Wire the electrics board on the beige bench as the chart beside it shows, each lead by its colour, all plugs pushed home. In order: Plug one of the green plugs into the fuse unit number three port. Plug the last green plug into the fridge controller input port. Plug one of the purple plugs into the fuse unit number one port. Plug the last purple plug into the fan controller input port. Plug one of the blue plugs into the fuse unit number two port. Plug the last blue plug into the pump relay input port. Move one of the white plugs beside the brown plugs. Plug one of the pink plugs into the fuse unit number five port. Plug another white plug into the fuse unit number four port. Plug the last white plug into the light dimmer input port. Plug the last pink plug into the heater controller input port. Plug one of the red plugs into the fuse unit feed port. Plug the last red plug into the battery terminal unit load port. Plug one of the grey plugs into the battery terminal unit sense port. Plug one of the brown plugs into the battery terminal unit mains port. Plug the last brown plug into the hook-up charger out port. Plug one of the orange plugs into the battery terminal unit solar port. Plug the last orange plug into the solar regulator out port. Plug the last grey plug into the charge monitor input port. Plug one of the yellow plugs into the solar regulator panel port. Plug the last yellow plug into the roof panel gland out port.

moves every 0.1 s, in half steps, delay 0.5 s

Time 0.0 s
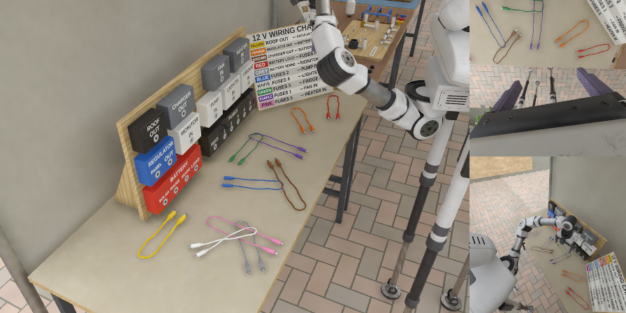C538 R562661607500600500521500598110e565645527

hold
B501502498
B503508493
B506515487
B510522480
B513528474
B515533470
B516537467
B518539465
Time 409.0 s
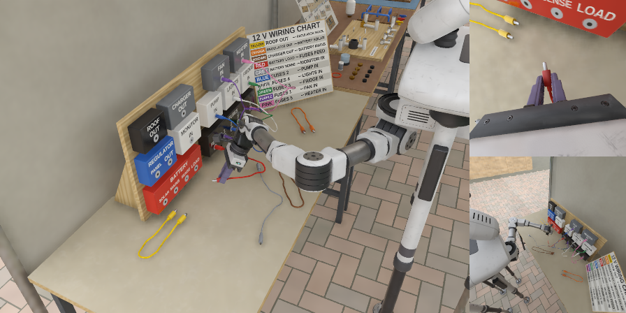C538 R474753533452587487486507599016e541686461

R488504521497532500500
R484504522497532500500
R481504522497532502500
R480502520498526501500
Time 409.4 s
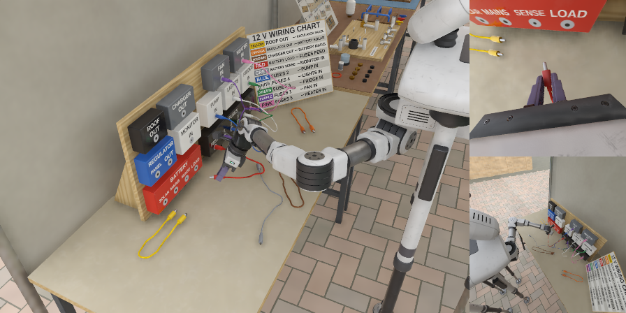C538 R472754537450586497511510599016e542685460

R482502516500520500500
R489500508
hold
R500500500
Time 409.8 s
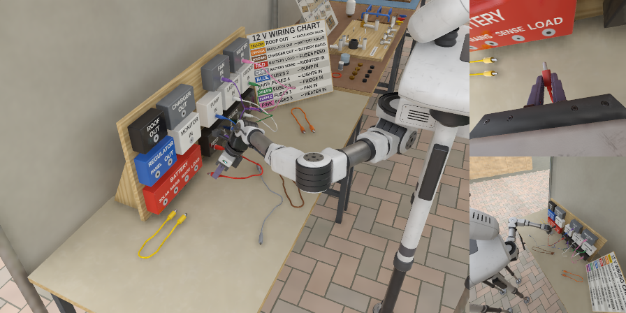C538 R469755541450586506534513593016e542686460

hold
hold
hold
hold
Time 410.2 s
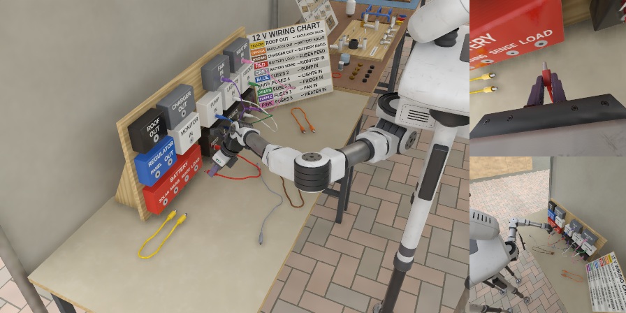C538 R465755544451586512545514588015e541687462

hold
R497500502
R491500504
R489500506
R489500506
R490498507
R490500507500502500500
R491500504
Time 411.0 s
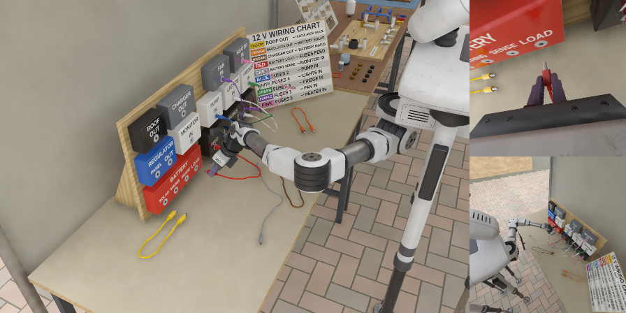C538 R465755544450586512545514588015e541687462

R491500504
R492498506
R492498506
R492500503498500501500
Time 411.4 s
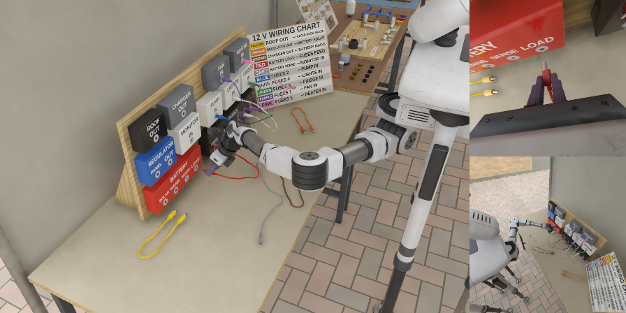C538 R463755546450586512545513588016e539687464

hold
hold
hold
hold
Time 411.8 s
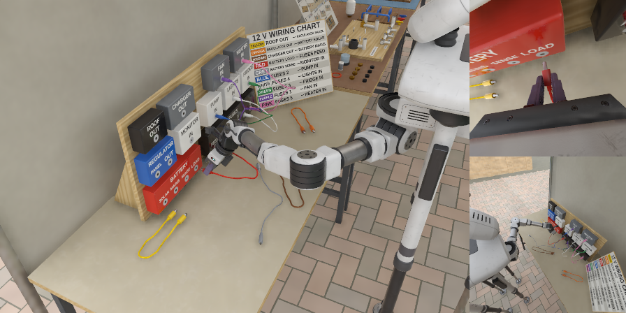C538 R461755547451586512545513588016e538688465

R498500501
R497500502
R497500502
R497500502
R496500501
R496500501
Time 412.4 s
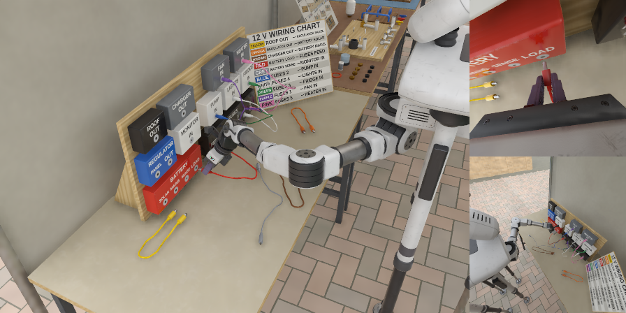C538 R460755547450586512545514588016e538688466

hold
R496498501
hold
hold
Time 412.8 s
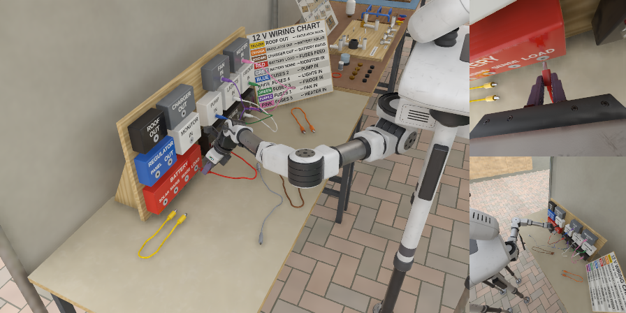C538 R459755548450586512545514588016e537688467

R498500501
hold
hold
R498500501
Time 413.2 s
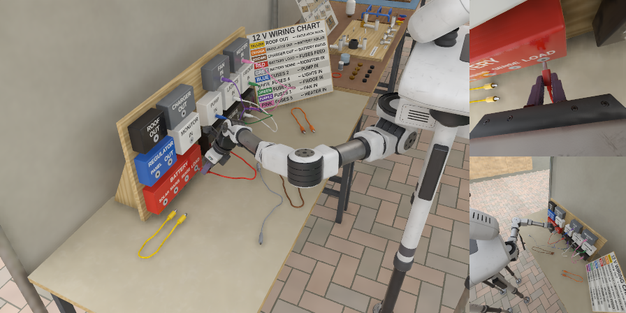C538 R458755548450586512545514588016e537688467

hold
R498500501
R497500500
R497500500
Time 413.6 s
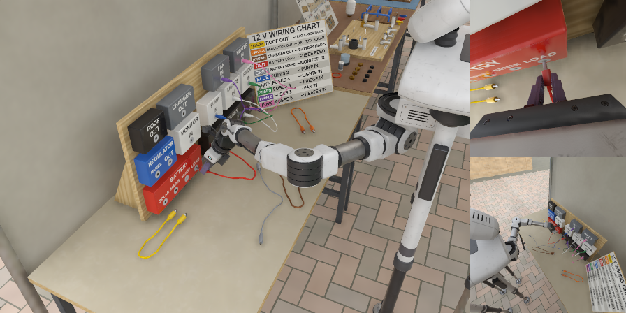C538 R458755548450586512545514588016e537688467

R498500501
R498500504
hold
R498500501
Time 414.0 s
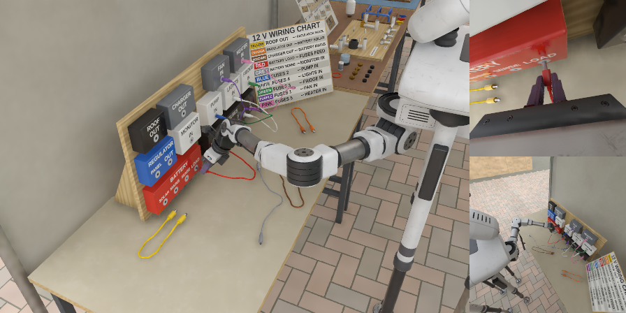C538 R458755548450586512545514588016e536688468

hold
R497500500
hold
R498500501
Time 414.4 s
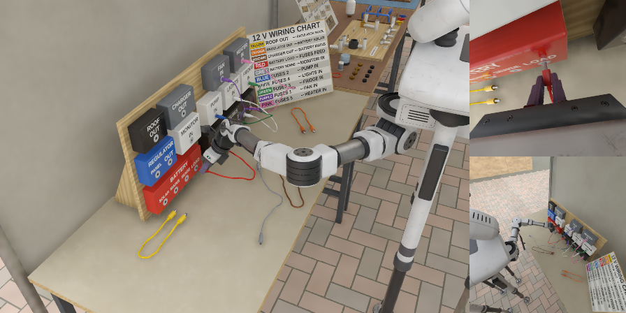C538 R457755549450586512545514588016e536688468

R497500502
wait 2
R498500501
R496500501
hold
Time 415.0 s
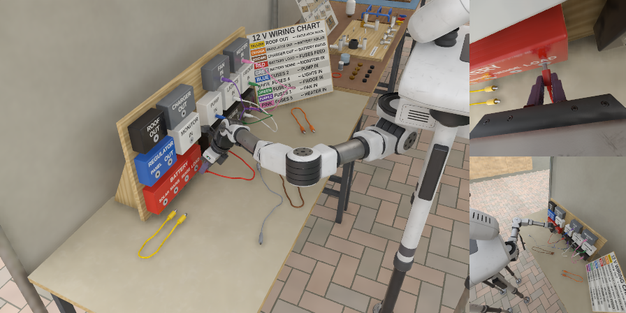C538 R457755549450586512545514588016e536688468

R500500500
hold
hold
hold
hold
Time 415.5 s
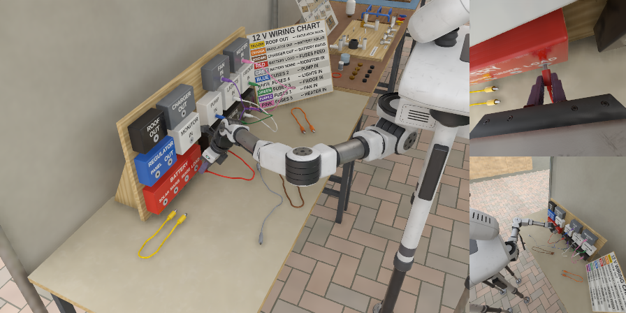C538 R456755549450586512545514588016e536688469

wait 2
R494500502
R491500504
R488500507
R489500506
hold
R492500503
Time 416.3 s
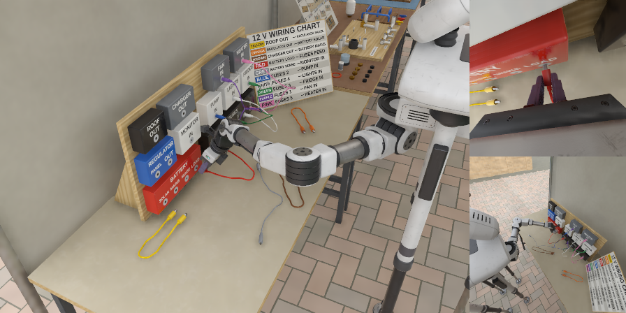C538 R456755549450586512545514588016e536688469

R491500504
R489500506
hold
R491500504
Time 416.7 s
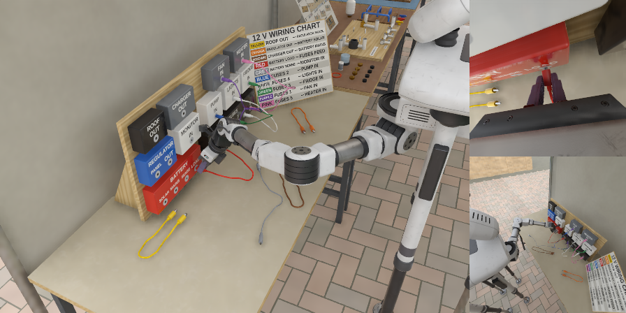C538 R455755550451586511545514588016e535688470

R491500504
R491500504
R491500504
R491500504
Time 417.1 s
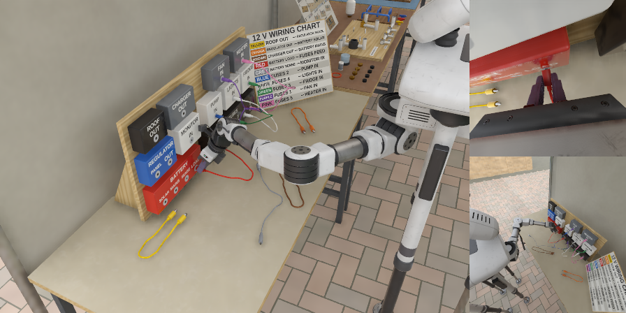C538 R454755550451586511545514588016e534688471

R489500506
hold
R486500505
hold
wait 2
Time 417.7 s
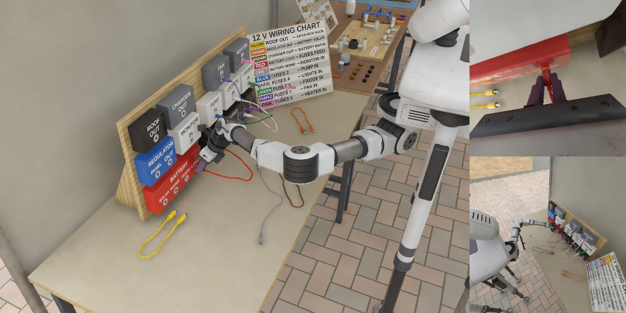C538 R454755550451586511545514588016e534688471

hold
R489500506
R494500502
R500500500
R503500498
R508500497
hold
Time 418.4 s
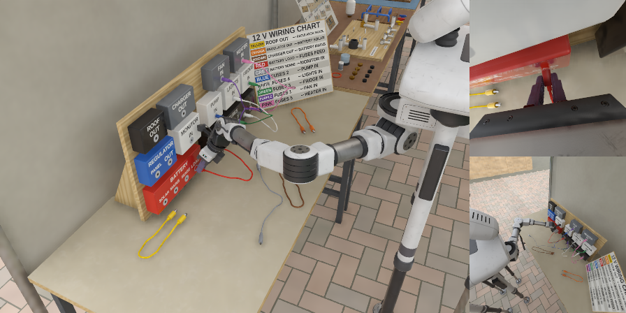C538 R454755550451587511545514588016e534688472

hold
R504498499
hold
R503498498
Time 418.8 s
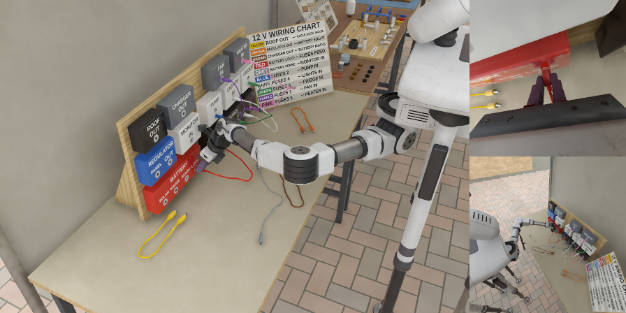C538 R454755550450586512545514588016e535688470

hold
R502498499
hold
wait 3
R503500498500500500515
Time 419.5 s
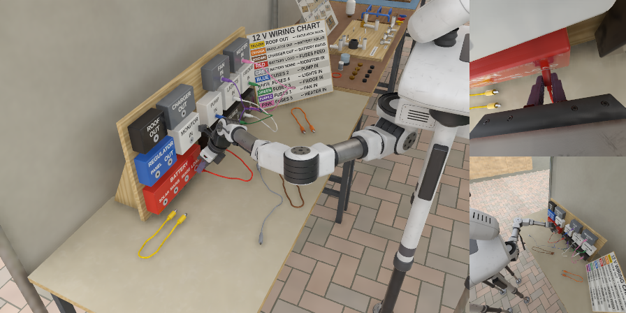C538 R454755550450586512545514588016e535688470

R503500498500500500512
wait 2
R500498500
hold
R504494499
R516482495
R528468487502498499500
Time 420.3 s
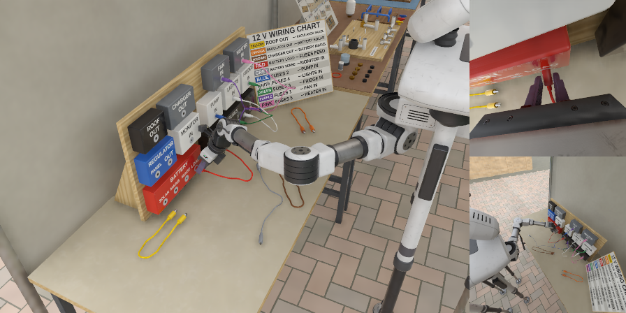C538 R454755550450586512545514588031e535688470

R541456472502494499500
R548450457502488496496
R550448447504484495500
R551450442504482495500
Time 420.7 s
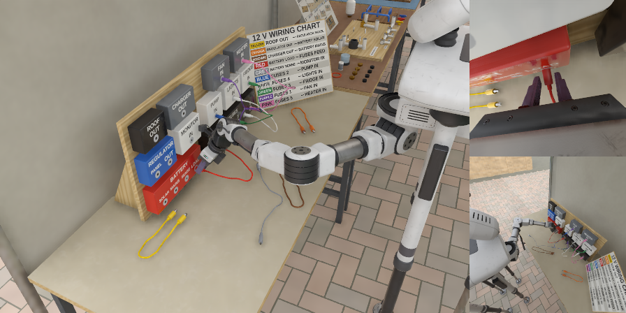C538 R455754550450586512545514588028e535688470

R552452439504480495500
R547460442504478495500
R537480452503472498500
R527498460503468498500
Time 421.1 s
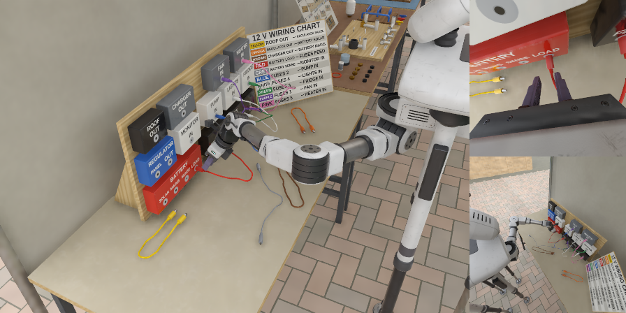C538 R463746544451586511541513590028e541682463

R521504462503466498500e516498488
R520506460502466499500
R522508463502466499500
R521508464502466499500
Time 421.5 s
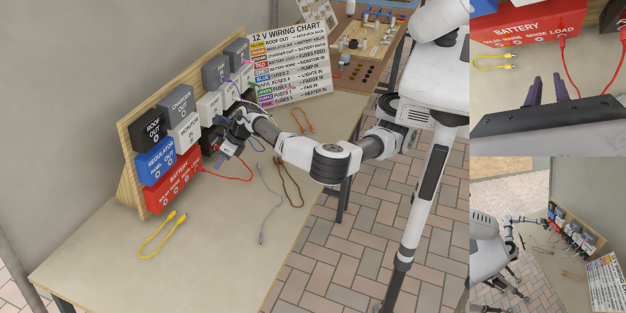C538 R473735531452588506528509596024e551674453

R522508466503466500500
R522508466503466500500
R522508466502468499500
R522508463502468499500
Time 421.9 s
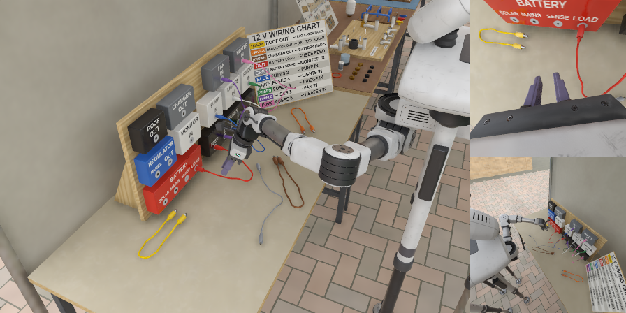C538 R479736522453588495501506600024e556672450

R522508463501466502500
R524506465501466502500
R524506465503466500500
R524508465503466500500
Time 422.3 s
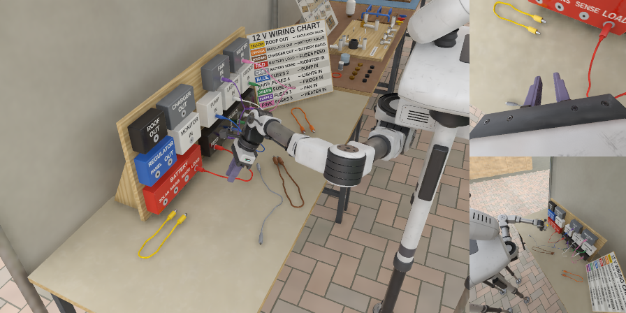C538 R483737515455588486478504598024e558671448

R522508466501468502500e508506491
R522508466501468502500
R522508466501466502500
R522510466500466500500
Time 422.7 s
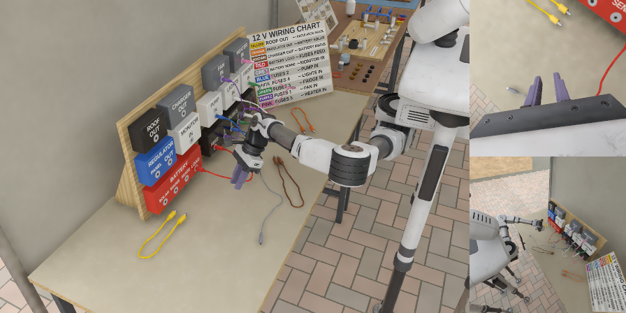C538 R488739507459588476455503589024e561670447

R522514463500466500500
R523522460501466502500
R524530459498468501500
R526536458498468501500
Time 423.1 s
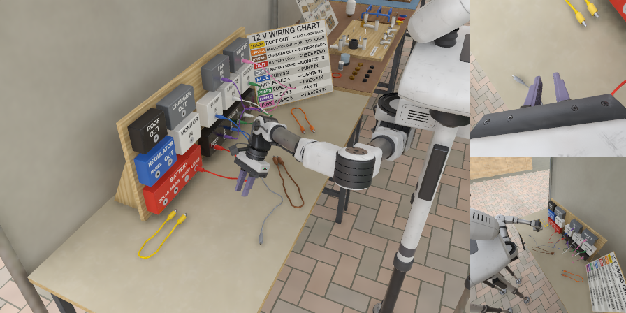C538 R493740500465588469434501575024e563671445

R527538460498466501500
R527538460497466500500
R527538460497466500500
R525536464497470500500
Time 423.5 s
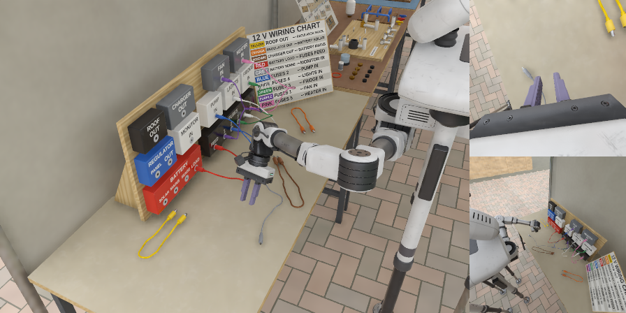C538 R498744492473588461417500556024e565672443

R520530470498476501500
R513520480498484501500e504518492
R506510491
R502504499500498500500
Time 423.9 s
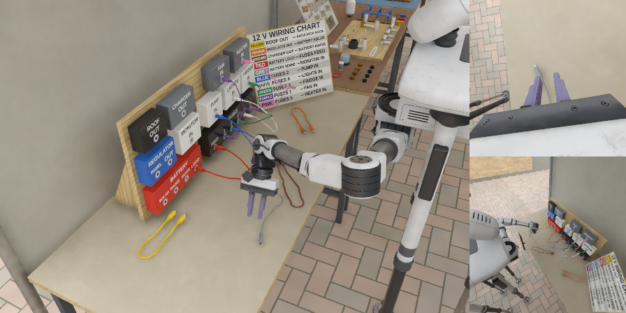C538 R504753482485587454405500531024e567676441

hold
hold
hold
R500504500500498500500
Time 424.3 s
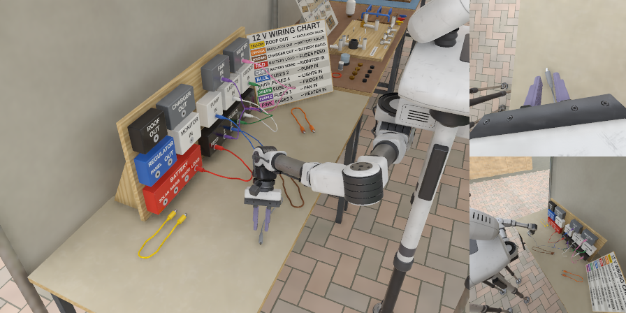C538 R508758476492587451401500516024e568679439

R499508498500496500500
R499510498500496500500
R499510498499496498500
R499510498499496498500
R500510500500496500500
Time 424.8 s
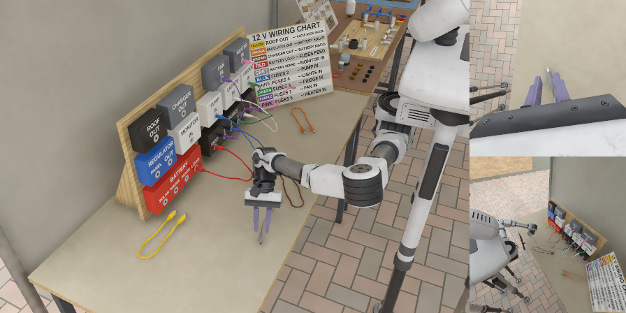C538 R508759476492587451401500515024e568680439

R500510500500496500500
R499510498
R499510498500498500500
R500510500
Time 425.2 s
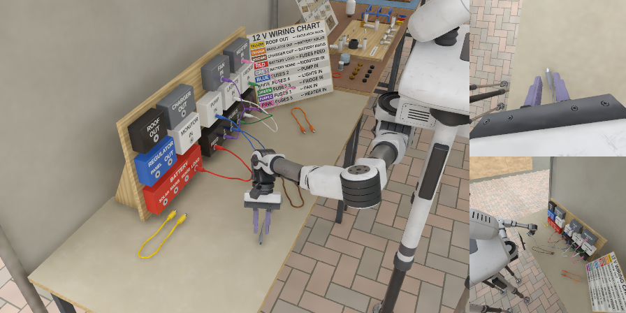C538 R508761476494587450401500512024e567681440

R500510500
R500510500
R500510500
R500508500
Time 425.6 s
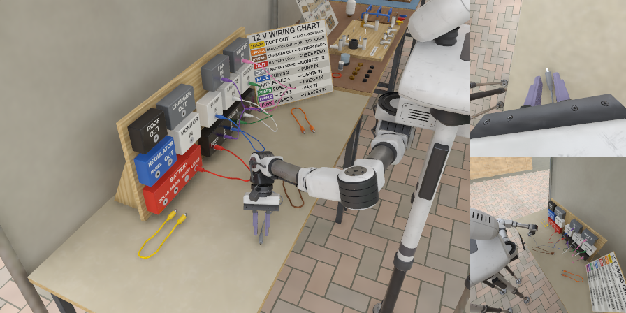C538 R508763476496586450400500509024e566682440

hold
R500502500
R501504502
hold
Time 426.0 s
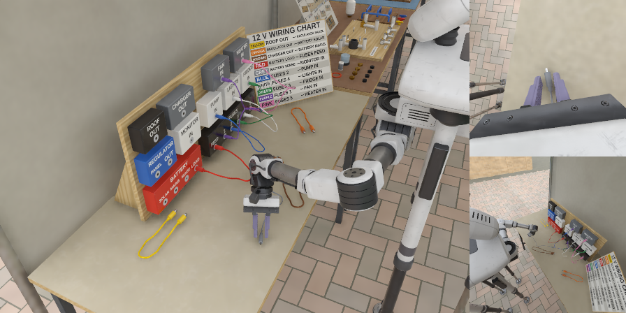C538 R508765475496586450400500509024e565684440

R500502500
hold
R500502500
R500502500
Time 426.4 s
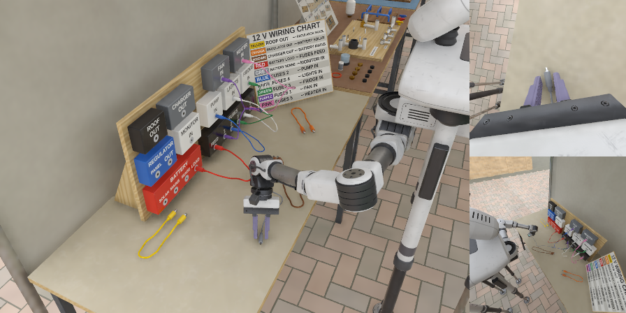C538 R508766475496586450400500509024e565684440

R500504500
hold
R500502500
R500502500
hold
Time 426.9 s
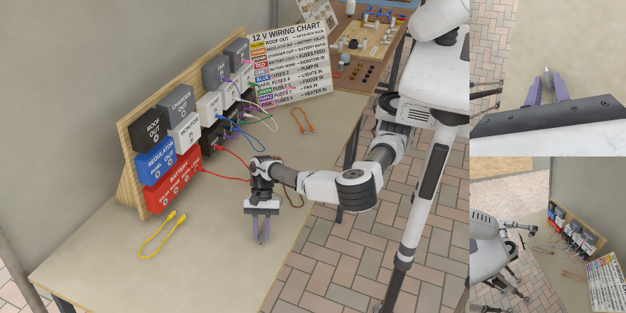C538 R508767476496586450400500509024e565685440

R502502499
R502502499
R500504500
hold
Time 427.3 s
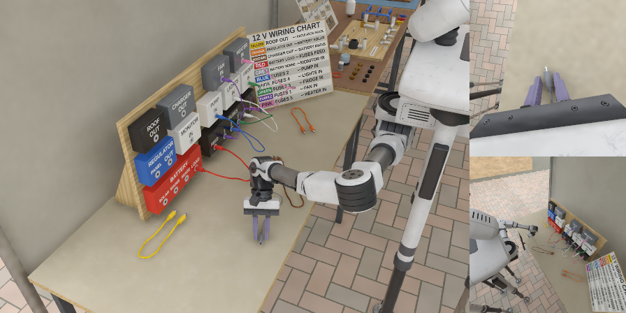C538 R508767476496586450400500509024e565685440

R500500500
hold
hold
hold
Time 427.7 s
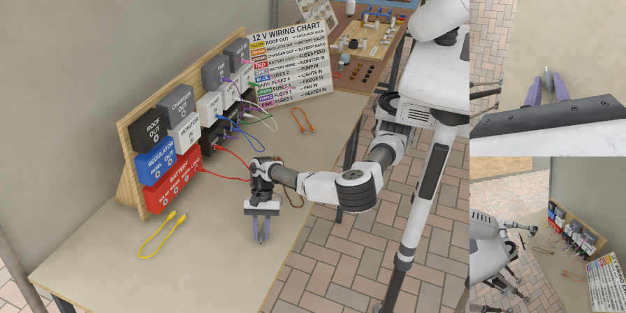C538 R508768475496586450400500509023e565685440

hold
hold
R500500500500500500476
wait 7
R494492502500506500500
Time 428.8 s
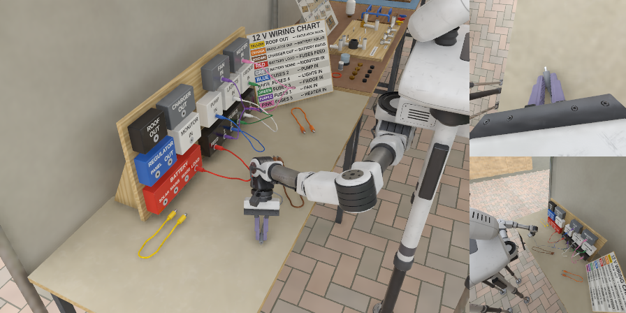C538 R508768475496586450400500509012e565685440

R489480506500516500500
R486466511500524500500
R481460514500530500500
R477466520502532499500
R475476524502534499500
R474484525500534500500
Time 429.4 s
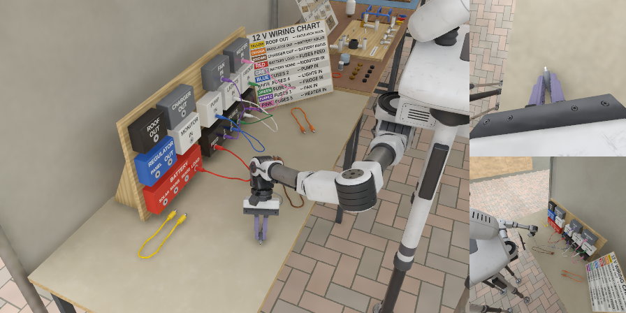C538 R507766476494586450401500512012e565684440

R474490525499534498500
R474490525499534498500
R472490526499534498500
R475490526499532498500
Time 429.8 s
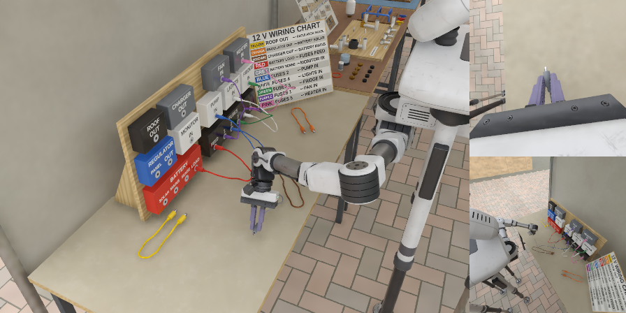C538 R503759479484587453406501534012e566679440

R475490526499532498500e497500502
R475490526500534500500
R475490526500534500500
R475490526499534498500
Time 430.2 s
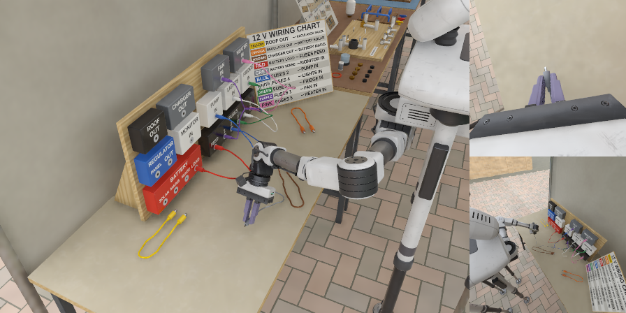C538 R497756485473587458418502557012e565676442

R475490526499534498500
R475490526499532498500
R473490528497532500500
R471494532497534500500
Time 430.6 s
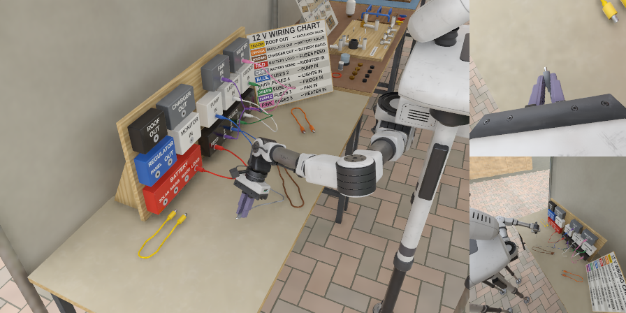C538 R491754491463587466437503577012e564674443

R469500536497534500500
R470502537496532498500
R470504540494532499500
R471504542494534499500
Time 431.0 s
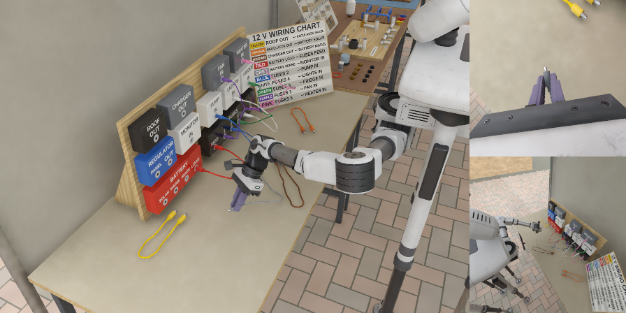C538 R486752496458587474455505589012e563673444

R471504542494534499500
R472502539494532499500
R472502536494532502500
R472502536494534502500
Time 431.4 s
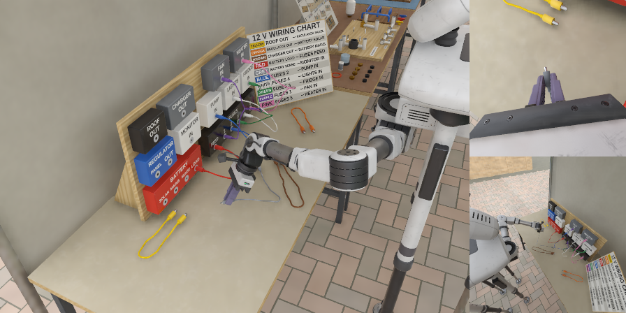C538 R480752504453587482478508597012e560673446

R470502537494534502500
R466502538496532501500
R462504539497530500500e476516518
R456504541500528500500
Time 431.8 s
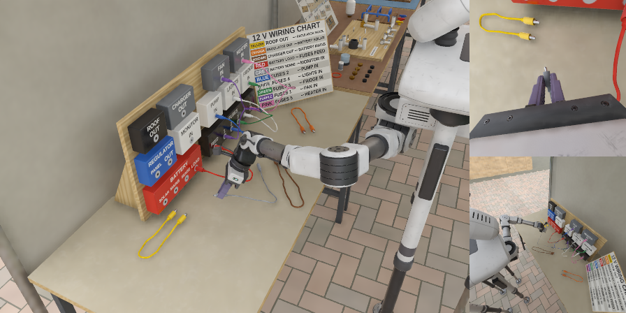C538 R473753513450586490503513599012e555673450

R453504540501524502500
R461504534500520500500
R472504526500514500500
R485502514501508502500
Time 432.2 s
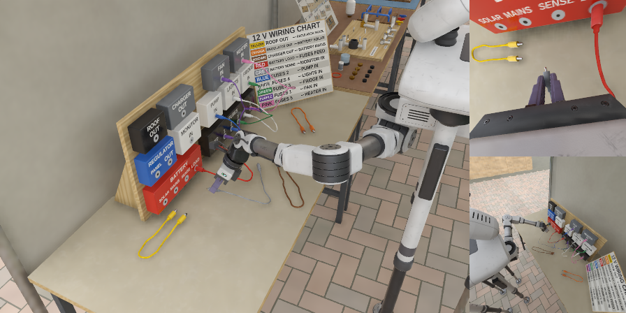C538 R466753521448586500527517595012e551674454

hold
hold
hold
hold
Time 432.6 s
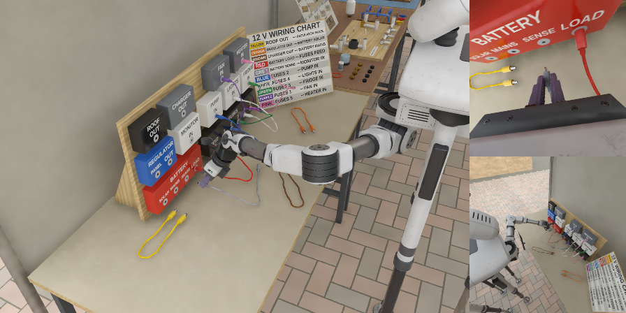C538 R458754529449586508543517589012e545678459

R497500502499500498500
R494500505
R491500504
R491500504
R490500507
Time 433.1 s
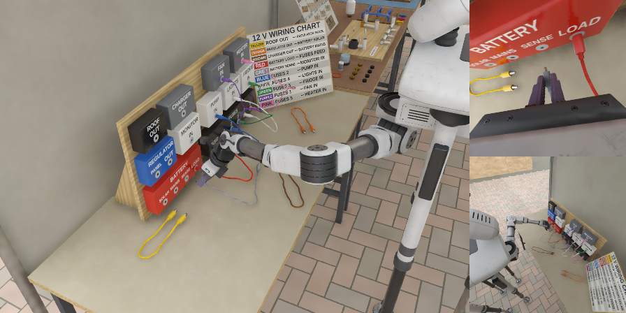C538 R457755530449585510545517588012e544679459

R490500507498500501500
R489500506
R489498506
R489498506
